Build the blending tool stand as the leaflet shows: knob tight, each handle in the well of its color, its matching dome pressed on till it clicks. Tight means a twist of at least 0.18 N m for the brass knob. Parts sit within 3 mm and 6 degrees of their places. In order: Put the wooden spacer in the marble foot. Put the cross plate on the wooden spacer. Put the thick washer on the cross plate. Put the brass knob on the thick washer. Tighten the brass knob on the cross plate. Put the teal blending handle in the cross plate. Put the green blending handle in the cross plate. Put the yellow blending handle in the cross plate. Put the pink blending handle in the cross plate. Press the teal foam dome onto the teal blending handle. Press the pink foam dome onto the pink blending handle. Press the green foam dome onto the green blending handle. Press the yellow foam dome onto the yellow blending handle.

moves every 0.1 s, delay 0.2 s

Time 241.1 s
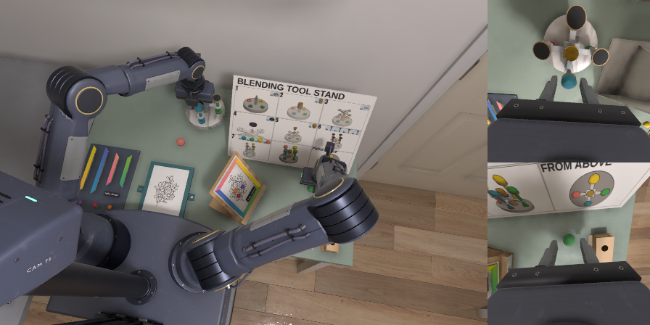C568 R561767331503598517598500482045e544645278 L465751390500600499599500483044e415654343

L499485499
L499484499
L500486498
L499490498
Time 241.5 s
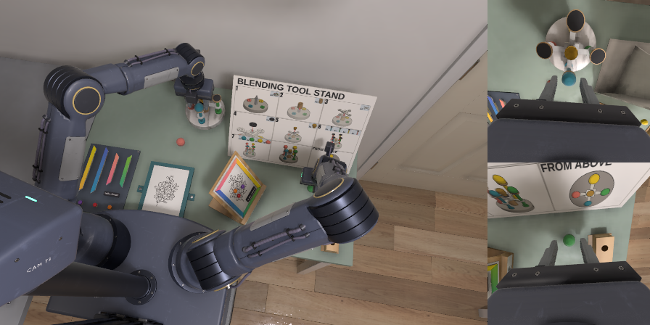C568 R561767331503598517598500482045e544645278 L465747390500600499599500483044e414653342

L499494499
L499497499
hold
L499499499
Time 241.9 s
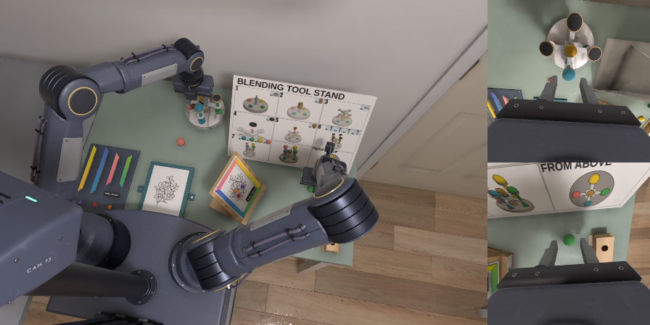C568 R561767331503598517598500482045e544645278 L465742390500600499599500483044e414651341

hold
L497499498500501499500
L495499495500502499500
L490499491500503500500
L485499486500505500500
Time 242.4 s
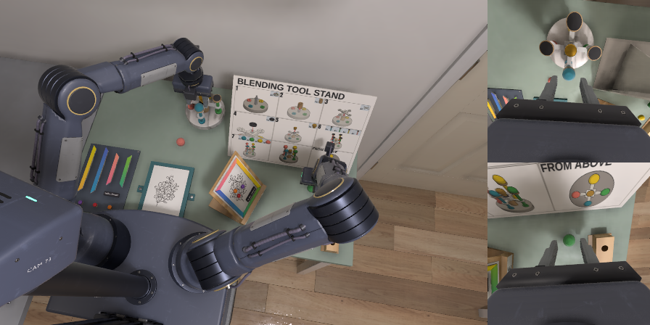C568 R561767331503598517598500482045e544645278 L465742389501600499598499482044e412650340

L479498481500508500500
L476498477500509500500
L474501475500510500500
L474507475500511500500
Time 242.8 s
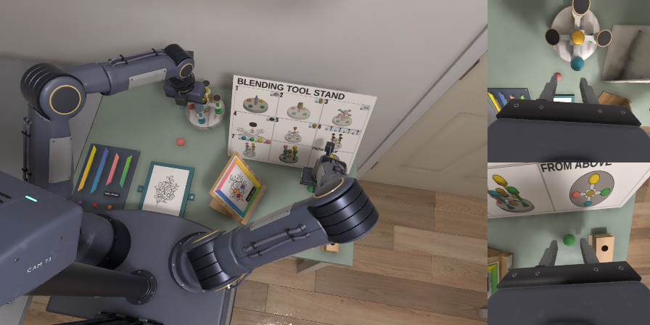C568 R561767331503598517598500482045e544645278 L458742384500600499596499473044e408646338

L478513479500510500500
L483520483
L488525489500502501500
L493528494
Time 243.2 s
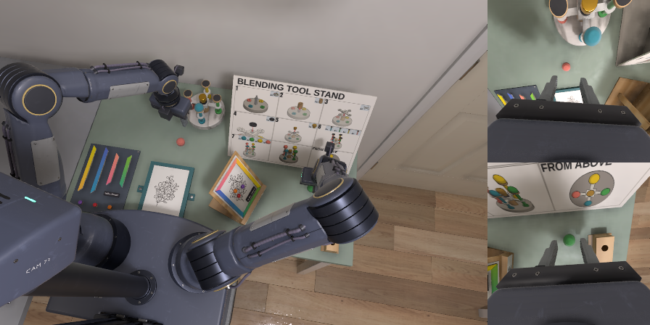C568 R561767331503598517598500482045e544645278 L448747374501600500592499460044e399640334

L497529497500500500500
L499529499
L499529499
L498526499e506515513
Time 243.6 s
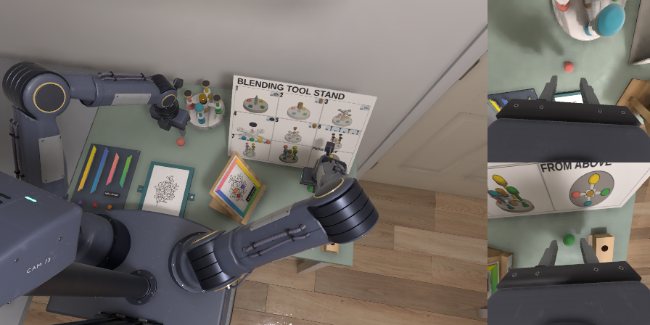C568 R561767331503598517598500482045e544645278 L447760372500600500591500459044e403645339

L498520499
L498513501
L499507501
hold
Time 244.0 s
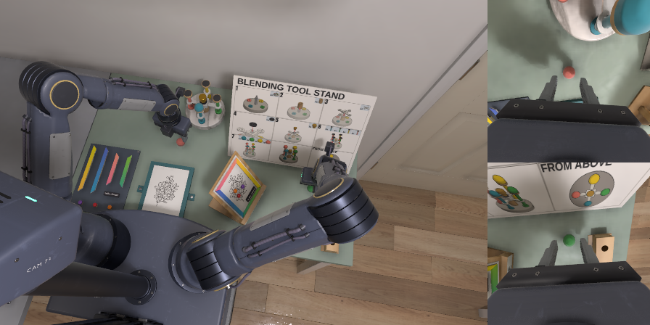C568 R561767331503598517598500482045e544645278 L446768372500600499591500459044e405649342

hold
L499499499
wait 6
L499502499
L499504499
L499508499
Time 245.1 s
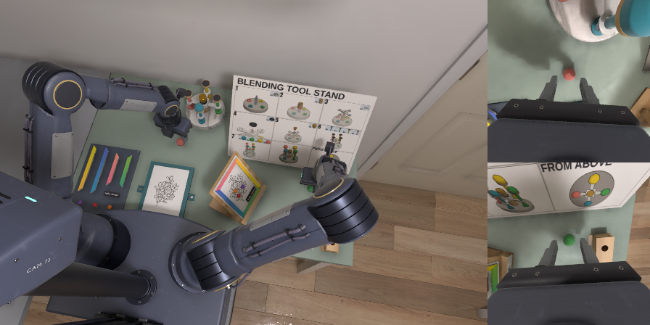C568 R561767331503598517598500482045e544645278 L446770373500600500591500459044e406650343

L499512499
L499514499
L500514500500500500497
L500512500
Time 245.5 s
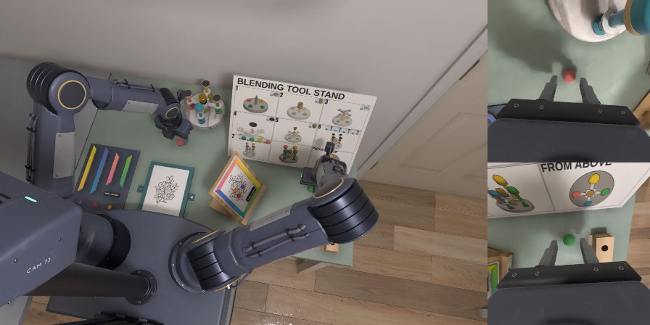C568 R561767331503598517598500482045e544645278 L446774373500600500591500460044e408653345

L499508500
L499504499
L499502499
hold
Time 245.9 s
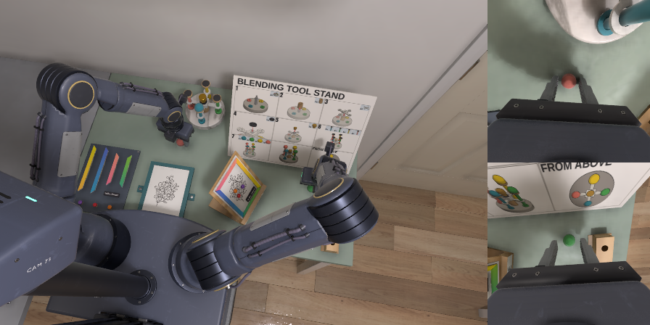C568 R561767331503598517598500482045e544645278 L447778373500600499591500459041e409655346

hold
L499499500500500500492
hold
hold
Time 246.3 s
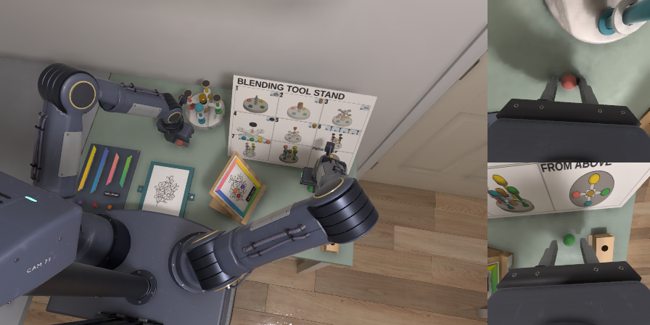C568 R561767331503598517598500482045e544645278 L447779373500600499591500459041e410656346

L499500499500500499492
L499499499500500499492
L499499499500500500492
hold
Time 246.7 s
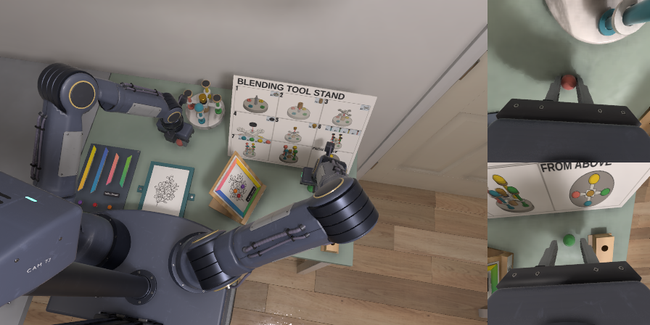C568 R561767331503598517598500482045e544645278 L447779373500600499591499459029e409656347

L500500499501500500492
hold
L499499500
hold
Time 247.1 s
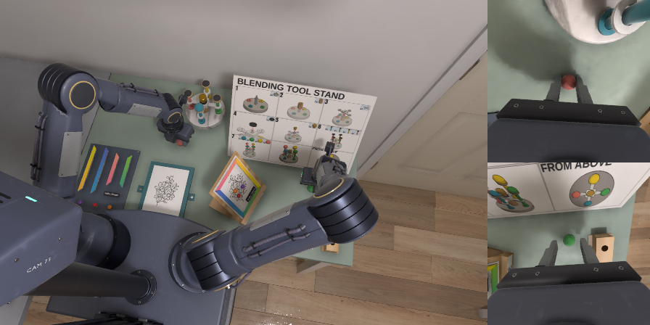C568 R561767331503598517598500482045e544645278 L447779373500600500591500459028e410656346

hold
hold
L499497499
L499493498
L499488498
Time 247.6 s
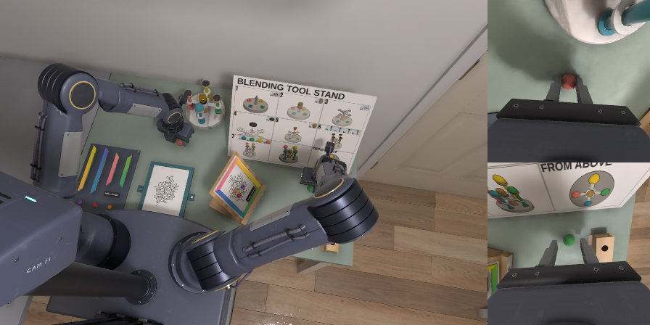C568 R561767331503598517598500482045e544645278 L447779373500600500591500460028e409655346

L499483499
L499475500
L500468500499499500500
L499462501499498500500
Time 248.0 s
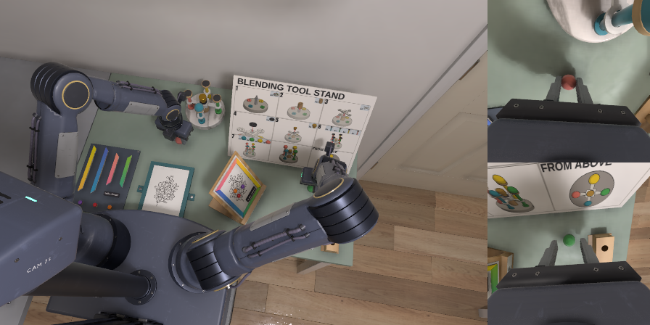C568 R561767331503598517598500482045e544645278 L447772373500600500591500459028e407651343

L498457504500497500500
L497454506500497500500
L498456508500497500500
L501462515500496500500
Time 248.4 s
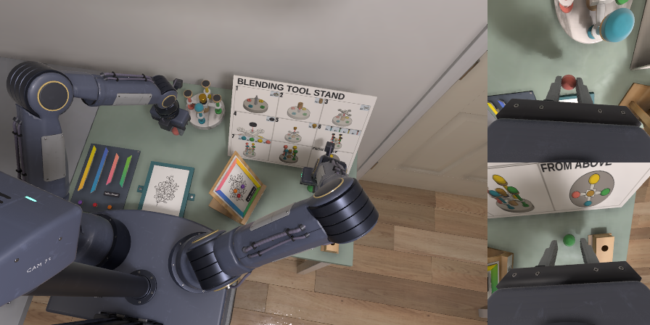C568 R561767331503598517598500482045e544645278 L446757374500600500593500463028e402645339

L504468524500495500500
L507478531500494500500
L509487535500493500500
L510494535500493500500
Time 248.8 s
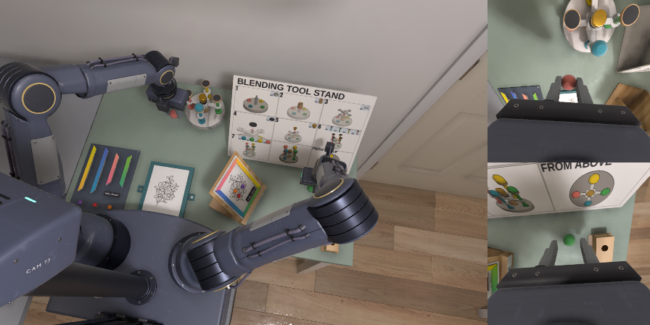C568 R561767331503598517598500482045e544646278 L448740384500600499595500470028e400642337

L511498536500493500500
L511502533501494500500
L510504530501494500500
L506509521
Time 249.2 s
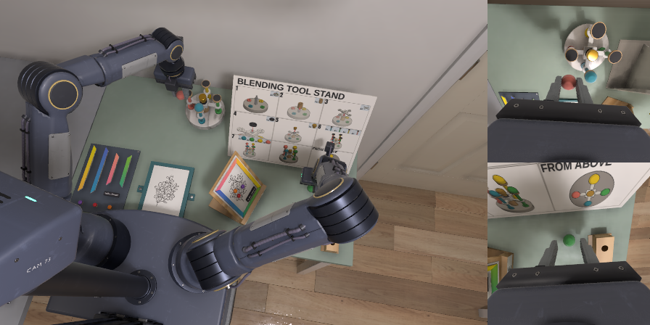C568 R561767331504598517598500482045e544645278 L453739397500600499598500478028e405649342

L502513512
L500514505
L499512501
L499509499
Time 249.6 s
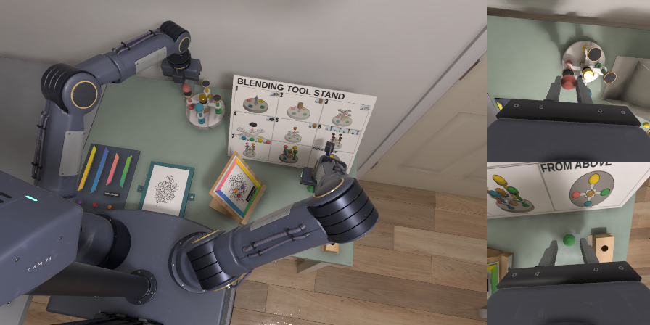C568 R561767331503598517598500482045e544645278 L456744406500600499598500482028e410658348

L499506499
hold
hold
hold
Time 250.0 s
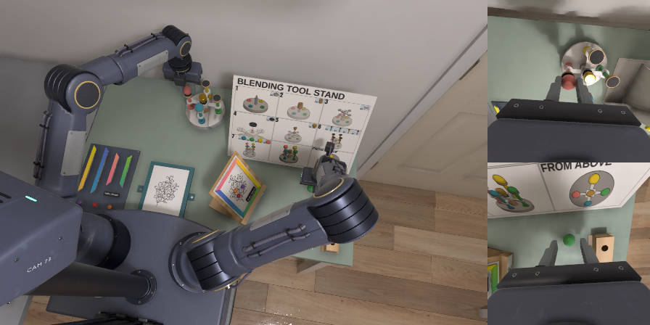C568 R561767331503598517598500482045e544645278 L456747406500600500598500482028e411659348

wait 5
L498501499
L498502499
L498503499500499500500
L498504499
L498505499
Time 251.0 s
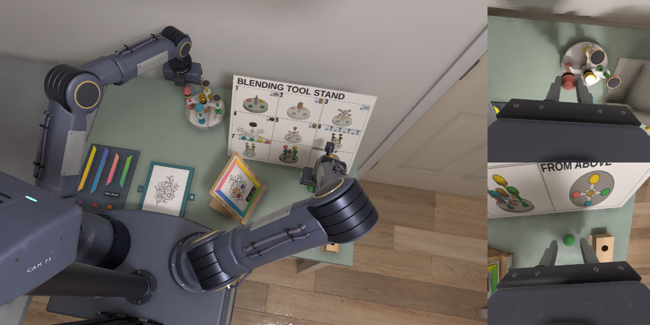C568 R561767331503598517598500482045e544645278 L456748406500600500598500482028e410659348

L498505499
L498504499
L499503500
L499502499
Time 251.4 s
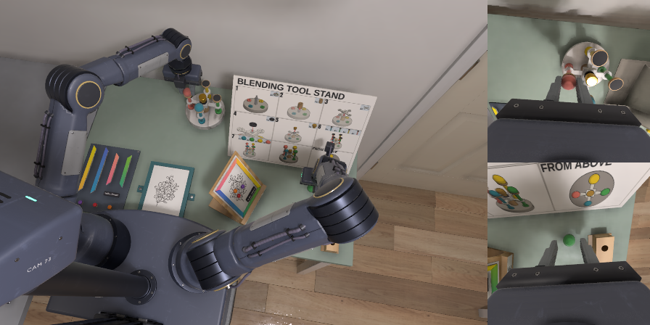C568 R561767331503598517598500482045e544645278 L455750405500600499599500483028e411660349

L499501499500500499500
hold
hold
hold
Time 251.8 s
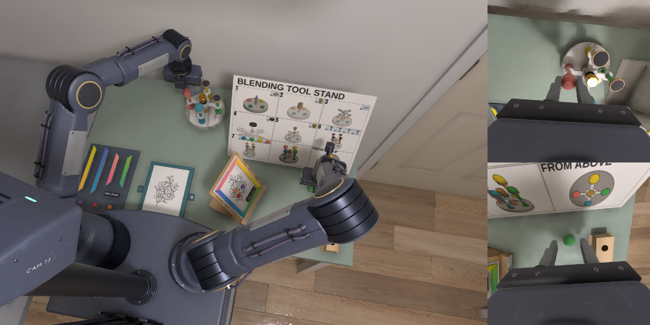C568 R561767331503598517598500482045e544645278 L455751406500600500599500483028e410660349

L499502499
hold
L499503498
L500504498
L500506499
L500507499
L499508499
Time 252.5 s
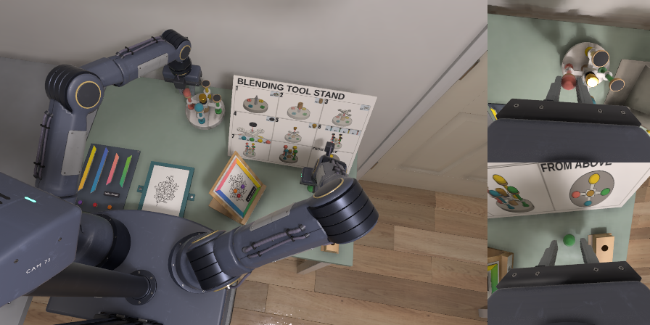C568 R561767331503598517598500482045e544645278 L455751406500600500599500483028e411660349

L499509498
L499510498
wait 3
L498509498
L498507498
L498505497
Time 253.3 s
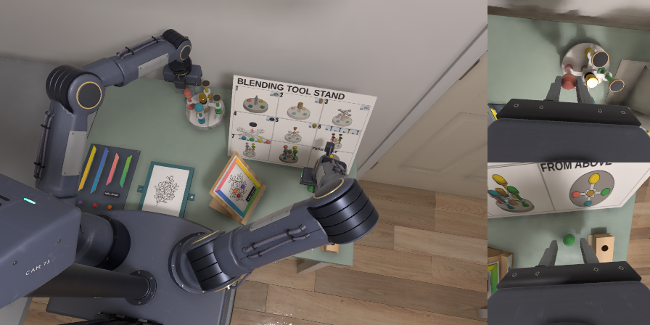C568 R561767331503598517598500482045e544646278 L455751406500600500599500483028e411660349

L498503497500500500500
L499501498
L499499498
L499498498
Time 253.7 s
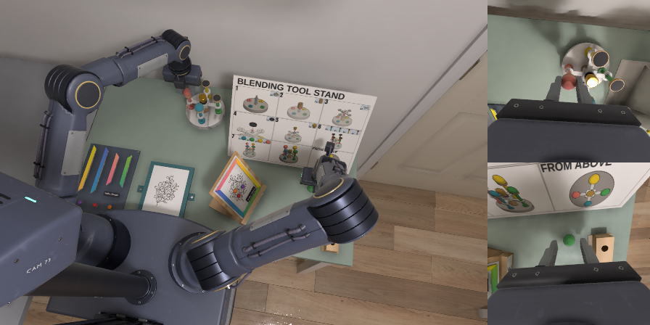C568 R561767331503598517598500482045e544646278 L455751406500600500599500483028e410660349

L499497498
hold
hold
L499498499
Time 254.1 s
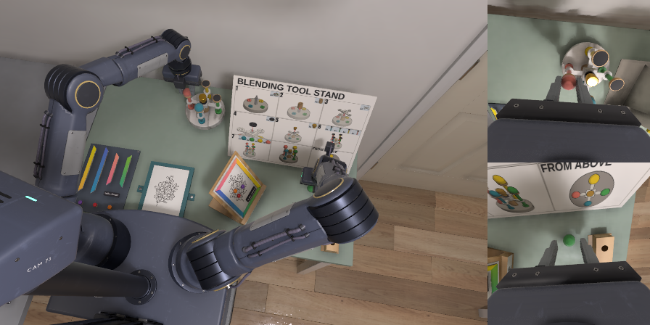C568 R561767331503598517598500482045e544645278 L455750405500600500599500483028e410659349

hold
hold
hold
hold
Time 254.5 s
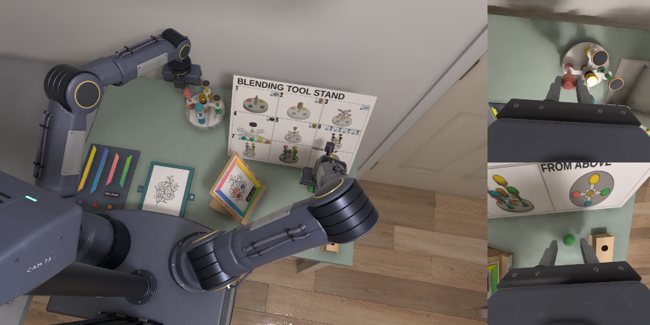C568 R561767331503598517598500482045e544645278 L455750405500600500599500483028e410659349

hold
L499499500
L499498500
hold
L499498499
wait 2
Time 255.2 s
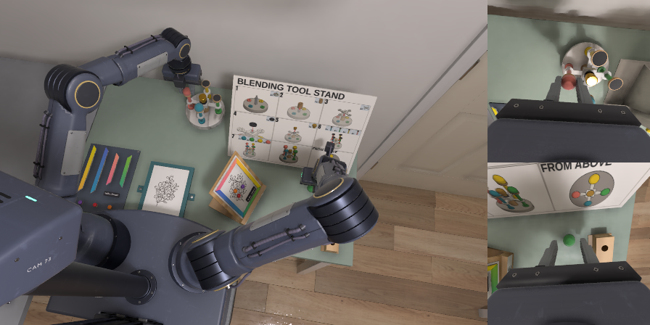C568 R561767331503598517598500482045e544645278 L455749406500600500599500483028e410659349

hold
L499500499
L499501499
L499502498
L499502498
L499502498
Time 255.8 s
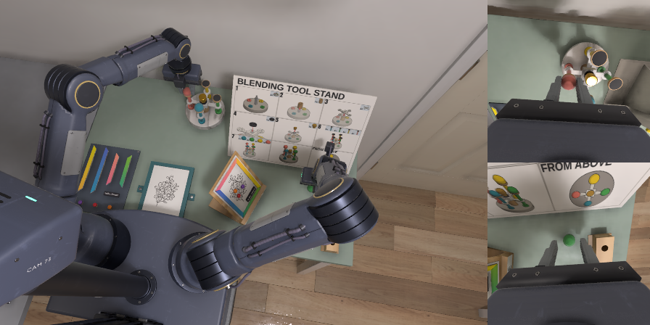C568 R561767331503598517598500482045e544645278 L455750406500600500599500483028e410659349

L499502499
hold
L499501499
hold
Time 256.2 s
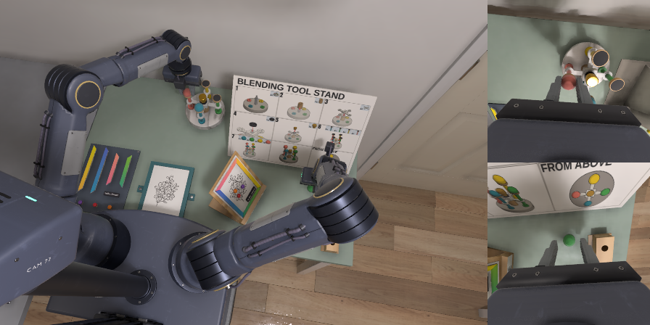C568 R561767331503598517598500482045e544645278 L455751405500600500599500483028e411660349

hold
L499500499500500500516
hold
hold
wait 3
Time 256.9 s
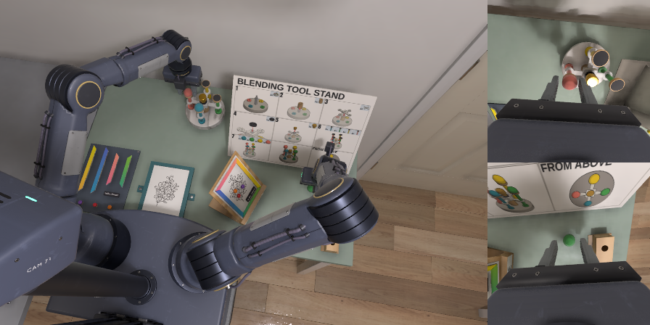C568 R561767331503598517598500482045e544645278 L455751405500600500599500483044e411660349

hold
L499496500
L499492500
L499486500
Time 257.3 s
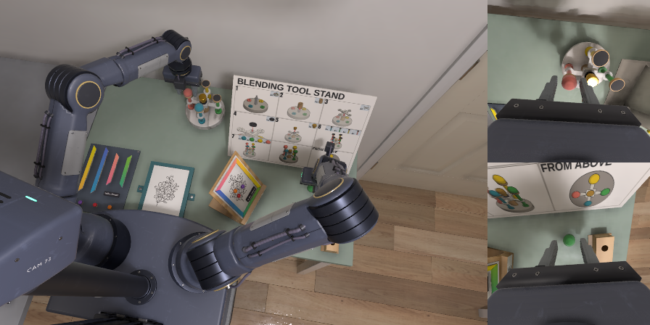C568 R561767331503598517598500482045e544645278 L455751405500600500599500483044e411660349

L499482499
L498479498
L494480495
L487482491500498500500
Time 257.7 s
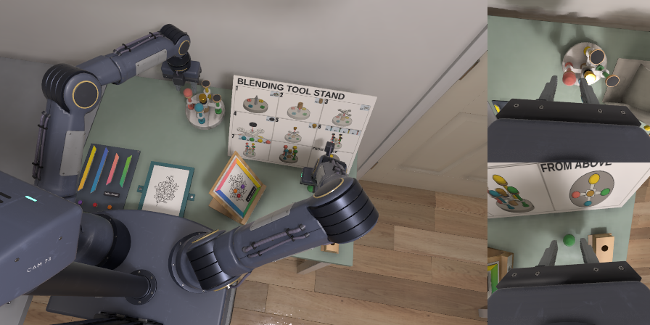C568 R561767331503598517598500482045e544645278 L455744405500600500599500483044e410657347

L477489484499497500500
L468495479500496500500
L462499475500496500500
L462499473500495500500
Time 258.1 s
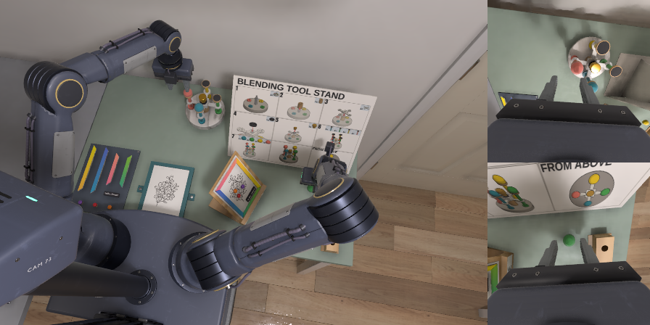C568 R561767331503598517598500482045e544645278 L449739401500600500599500486044e405651344

L462499473500495500500
L464500475499496500500
L463501474499496500500
L464502474500495500500
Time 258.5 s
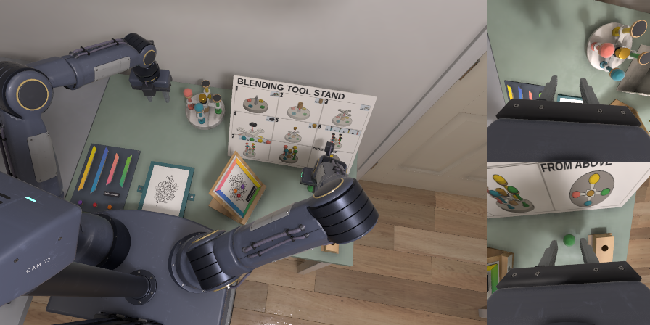C568 R561767331503598517598500482045e544646278 L431739389500600500600500493044e391639335

L466502476500495500500
L470501478499496500500
L475500482499497500500
L483500488
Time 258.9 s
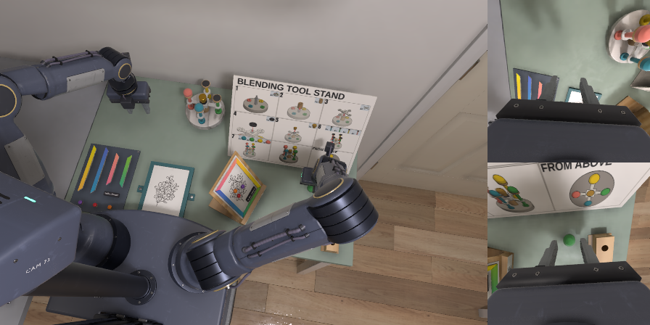C568 R561767331503598517598500482045e544646278 L418740380501600500600499499044e384635328

L490500493
hold
hold
hold
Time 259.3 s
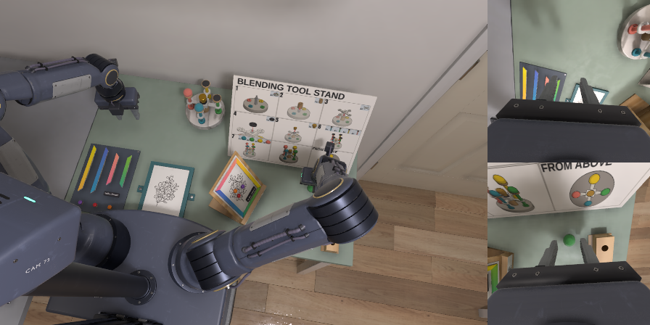C568 R561767331503598517598500482045e544646278 L412740376501600500600499501044e380632324

hold
L499500499
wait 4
R499501499
R499504499
R499508499
R500512499
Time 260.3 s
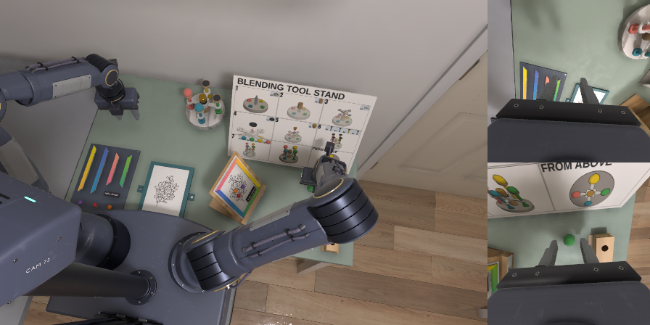C568 R561768331503598517598500482045e544646279 L412740376500600499600500501044e379632324

R500515498
R500515499500500500496
R500511499
R500508499
